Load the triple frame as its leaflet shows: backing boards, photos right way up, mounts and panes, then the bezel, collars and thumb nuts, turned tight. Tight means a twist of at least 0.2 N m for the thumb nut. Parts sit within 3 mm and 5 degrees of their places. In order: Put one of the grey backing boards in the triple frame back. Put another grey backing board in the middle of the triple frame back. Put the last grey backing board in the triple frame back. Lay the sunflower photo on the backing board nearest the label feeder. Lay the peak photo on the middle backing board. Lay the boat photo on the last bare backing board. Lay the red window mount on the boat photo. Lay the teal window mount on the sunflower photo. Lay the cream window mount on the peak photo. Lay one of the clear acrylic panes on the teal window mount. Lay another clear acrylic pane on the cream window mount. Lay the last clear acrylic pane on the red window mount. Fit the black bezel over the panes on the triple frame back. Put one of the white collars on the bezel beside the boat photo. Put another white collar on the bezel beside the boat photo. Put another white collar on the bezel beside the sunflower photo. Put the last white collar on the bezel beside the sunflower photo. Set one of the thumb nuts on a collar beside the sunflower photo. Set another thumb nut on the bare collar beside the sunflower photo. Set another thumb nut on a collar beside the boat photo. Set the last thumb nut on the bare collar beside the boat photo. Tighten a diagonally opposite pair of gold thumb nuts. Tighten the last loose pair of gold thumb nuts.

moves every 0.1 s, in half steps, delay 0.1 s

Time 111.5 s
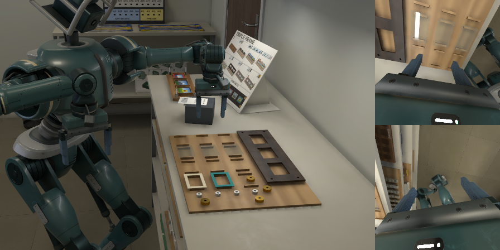C523 R433646531500600500416500446110e369602499 L525649614499600503401500484072e518611689

L514504386
L517508387
L517504387499498498500
L515500388
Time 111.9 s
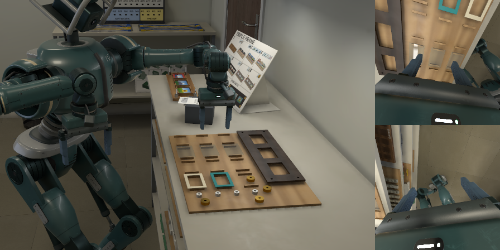C523 R433646531500600500416500446110e369601499 L528650590499600502401500484072e520608666

L514500386
L515512388
L518528390
L515532422
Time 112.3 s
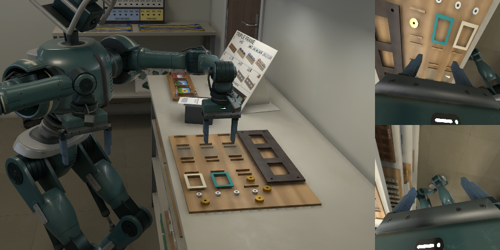C523 R433646531500600500416500446110e369601499 L530651566500600503401500483072e513606641

L508518464
L505504493497500499500
hold
hold
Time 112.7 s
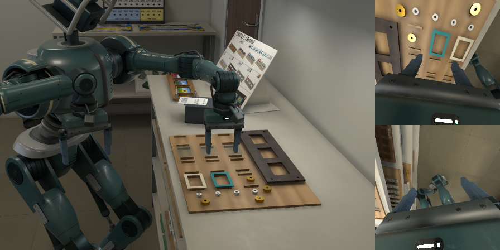C523 R433646531500600500416500446110e369601499 L531654559500600502401500483072e507607629

L502526490
L502562474
L501582472
L501570486
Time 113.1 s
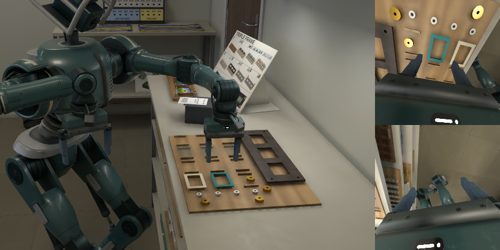C523 R433646531500600500416500446110e369601499 L531662555499600502401500483072e505610627

L501546497
L500520500
hold
hold
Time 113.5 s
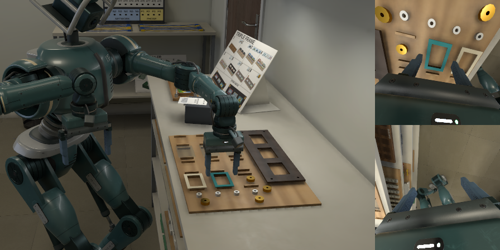C523 R433646531500600500416500446110e369601499 L531671555500600502401500483072e503615625

L500502500
L502516499
L504530498
L504528498
L502514499
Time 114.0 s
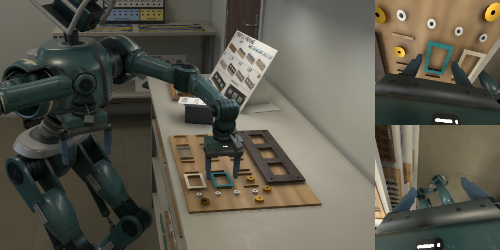C523 R433646531500600500416500446110e369601499 L532675554500600502401500483072e503617624

hold
hold
L500500500500500500475
hold
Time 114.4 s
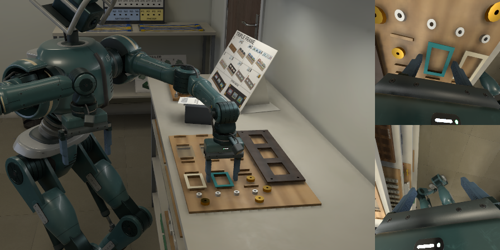C523 R433646531500600500416500446110e369601499 L532676554500600502401500483072e503618624

hold
hold
hold
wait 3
L499468498
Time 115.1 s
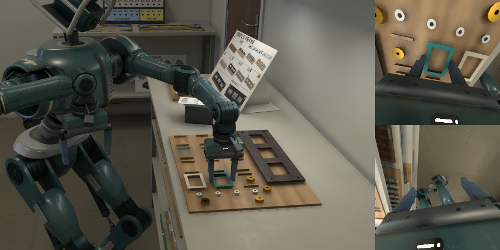C523 R433646531500600500416500446110e369601499 L532676554500600502401500483056e503618624

L497436499
L496410514
L497406536
L495414566
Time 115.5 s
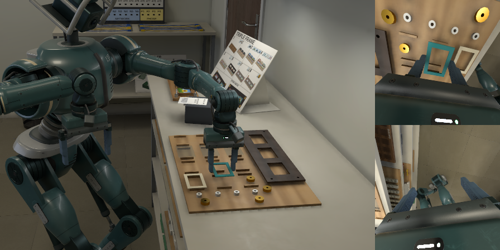C523 R432646531500600500416500446110e369601499 L531665555500600502401500483056e504612625

L490434592500502500500
L488460609
L488480613500500500500
L487492616
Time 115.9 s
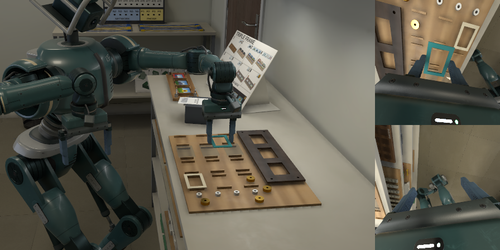C523 R433646531500600500416500446110e369601499 L530650572501600501401501484056e515606646

L489498615500500500500
L490502617
L489502619502500499500
L488504618502500499500
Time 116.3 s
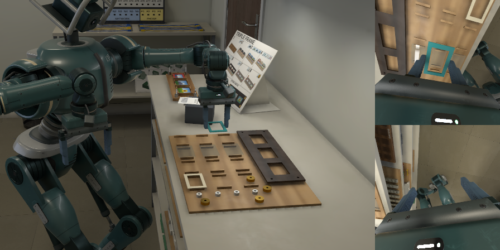C523 R433646531500600500416500446110e369601499 L528649596502600500401502484056e520608671

L489506615
L490506617500500500500
L488504618
L488500618500500500500
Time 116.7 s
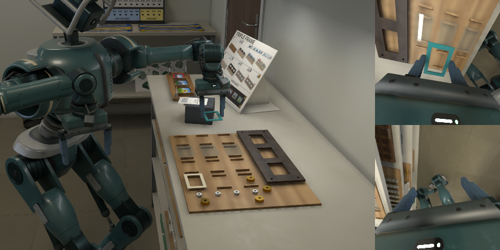C523 R433646531500600500416500446110e368601499 L526649620504600500401504484056e517610695

L491498614500502500500
L491500618499502498500
L489504619
L486502618502500499500
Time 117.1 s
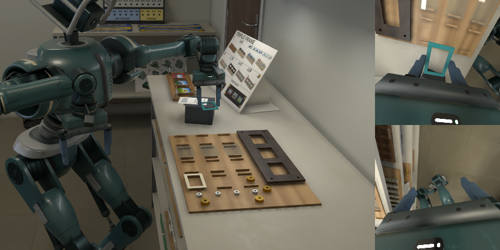C523 R433646531500600500416500446110e369601499 L524649645505600499401505485056e505611718

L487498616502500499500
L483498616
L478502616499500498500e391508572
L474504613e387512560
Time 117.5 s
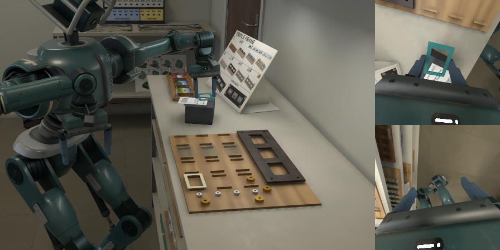C523 R433646531500600500416500446110e369601499 L522649670506600499401506485056e486612737

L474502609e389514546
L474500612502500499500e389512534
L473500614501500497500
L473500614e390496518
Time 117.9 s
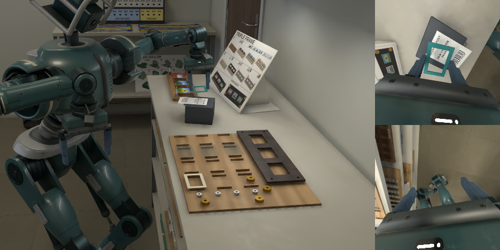C523 R433646531500600500416500446110e369602499 L517650693507600498401507485056e462615748

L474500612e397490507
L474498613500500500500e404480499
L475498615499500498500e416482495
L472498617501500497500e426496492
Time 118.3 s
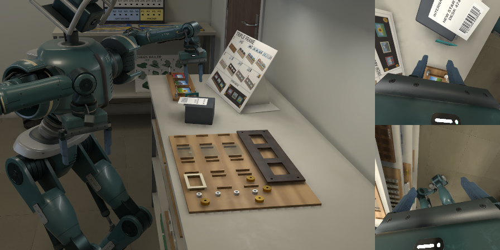C523 R433646531500600500416500446110e369601499 L511650717508600497401508485047e440613750

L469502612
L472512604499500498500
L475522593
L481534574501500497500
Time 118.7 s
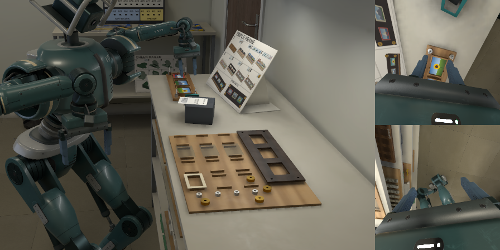C523 R432646531500600500416500446110e369602499 L506650741510599497402509485047e427613749

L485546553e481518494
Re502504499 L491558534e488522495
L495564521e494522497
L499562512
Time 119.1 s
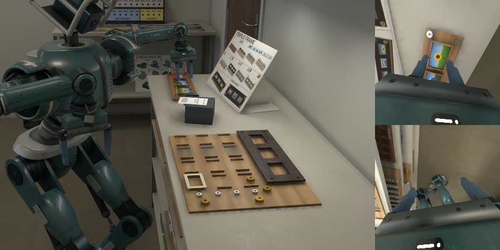C523 R433646531500600500416500446110e369602499 L503660753511599496402510485047e422617748

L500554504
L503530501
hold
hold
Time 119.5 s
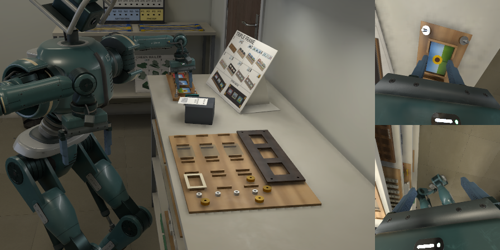C523 R433646531500600500416500446110e369602499 L503670755511599497402510485047e421619747

hold
L498472496494502501525
L500446491488504502500e506492503
L504444478479506502500e519498506
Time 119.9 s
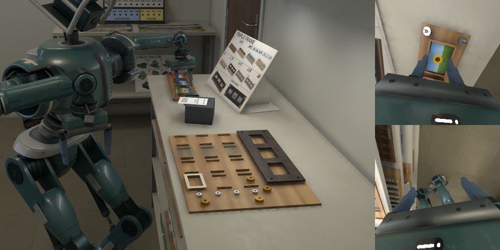C523 R433646531500600500416500446110e369602499 L503667754511599494402510485047e421619747

L509460466471506502500
L512478455467508502500
L512492446466508500500
L511496444464508501500
